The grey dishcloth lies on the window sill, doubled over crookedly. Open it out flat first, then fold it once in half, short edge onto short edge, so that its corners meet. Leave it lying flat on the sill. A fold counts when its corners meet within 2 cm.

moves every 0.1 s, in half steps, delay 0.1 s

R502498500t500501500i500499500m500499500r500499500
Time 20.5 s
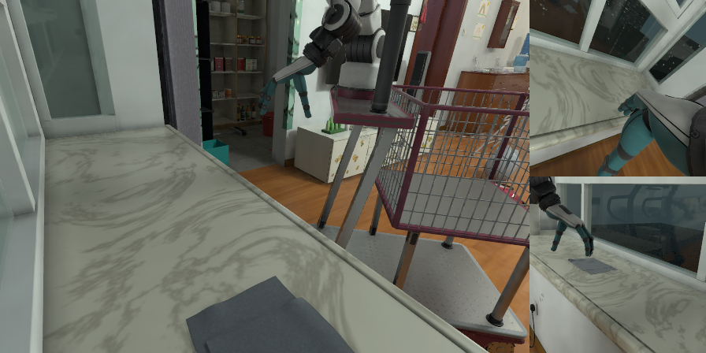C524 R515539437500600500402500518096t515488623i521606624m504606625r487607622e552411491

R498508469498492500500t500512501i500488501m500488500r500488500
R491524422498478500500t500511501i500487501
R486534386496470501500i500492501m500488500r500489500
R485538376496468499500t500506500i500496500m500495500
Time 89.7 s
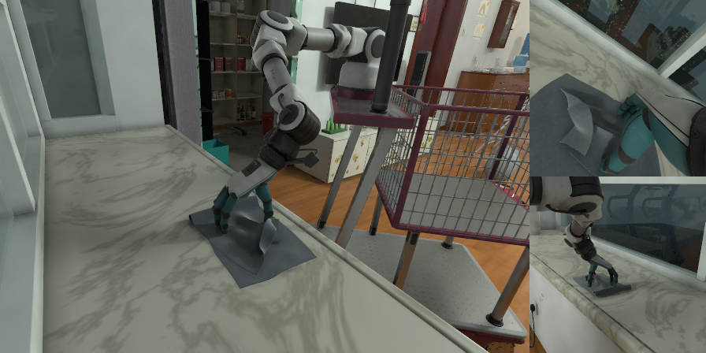C524 R494588382499600500407499462087t516494624i521596625m504596625r487596622e505493479

Rt500498500
R502494501t500497500i500502500m500505500r500503500
R505476503
R507454502t500499500i500502500m500502500
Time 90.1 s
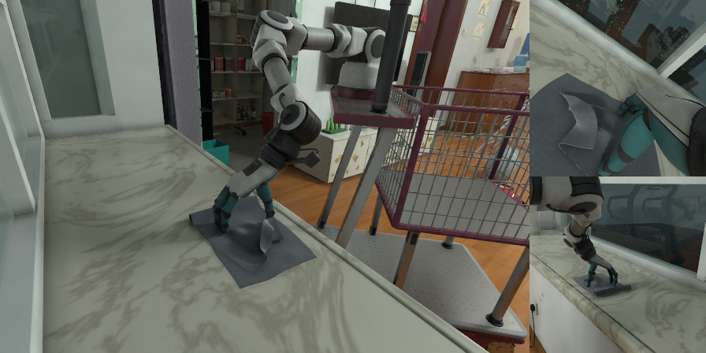C524 R494587382499600500407499462093t516491624i521598625m504601625r488599622e505491479

R505432503t500503500m500498500
R502422501t500504501e495456514
R502424501m500498500e497460513
R502440500
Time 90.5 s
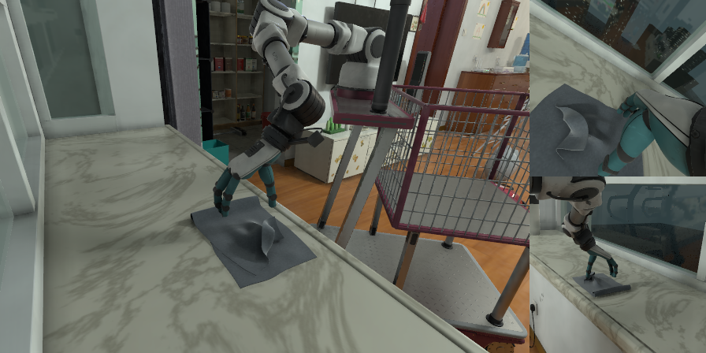C524 R495573382499600499407499462091t516493624i521599625m504600625r488600622e505482482

R502468500t499501500
hold
hold
R500496502
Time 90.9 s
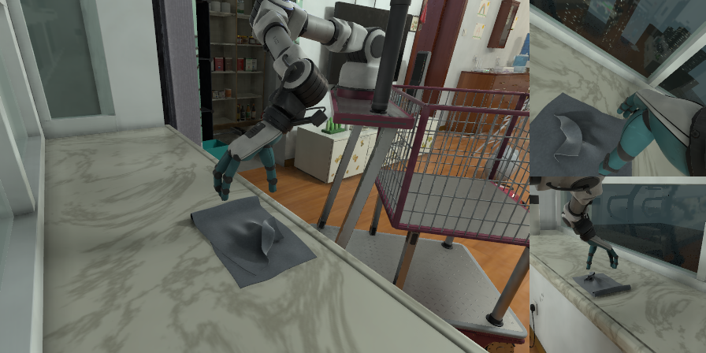C524 R495568382499600500408499462090t515494624i521599625m504600625r488600622e505480482

hold
hold
R502496501
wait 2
R502500501500482500500t500502500i500496500m500497500r500499500
R502502501498462500500t500512500i500487500m500488500r500489500
R503504503498446500500i500487500m500487500e472502546
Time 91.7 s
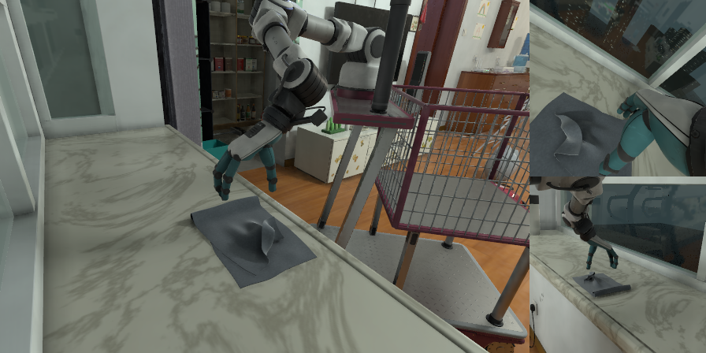C524 R495568382499600500411499454087t515496624i521597625m504598625r488599622e503479485

R504504501498438500500t500511500i500487500m500488500r500489500
R502502501496428499500t500511500i500487500m500488500r500489500
R504500501496424499500t500511500i500487500m500488500r500489500
R503498503498426499500t500510500i500488500m500488500r500488500e482500542
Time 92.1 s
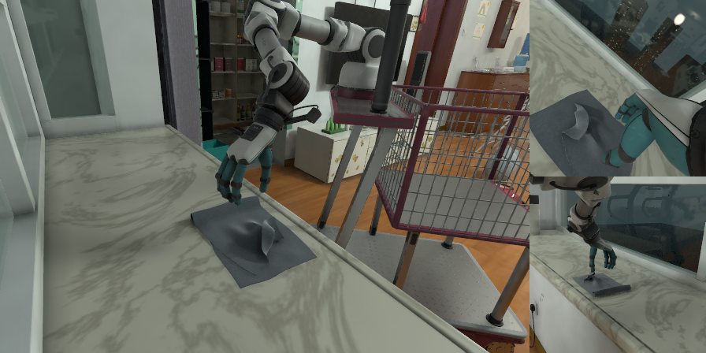C524 R495570382499600498442498418054t515511625i521579625m504581625r488584622e498479495

R504496501498432499500t500509500i500488500m500488500r500488500e491492523
R500496502496436499500t500509500i500490500m500488500r500487500e495494514
R502496500496440501500t500510500i500495500m500495500r500489500e488528519
R502496500496444501500t500510500i500497500m500495500r500494499e478576528
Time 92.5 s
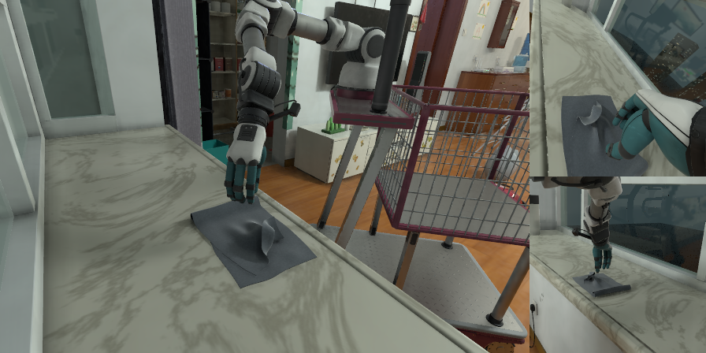C524 R496570382500600496487496401028t515522625i521565625m504566625r488568622e496480499

R502498500498442499500t501510497i499493498m500496499r500497499
R502500501498436499500t500504500i500499500m500497500
R504504501498430499500t501514496i499492498m500496499r500499500
R502506501496432501500t500498501i500503501m500501500
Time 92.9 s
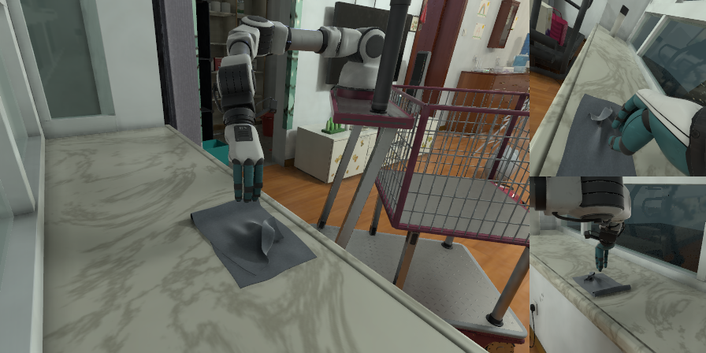C524 R496570382503600495531495405015t515532624i521561625m504562625r488564621e494501501

R504512501496432501500t501510497i500494499m500497499e526568454
R504522501498442500500t499493502i501505501m500501501e531554445
R504530501500452500500t499496501i500502500r500498500
R502518500500474502500t500500501i500499500m501500500
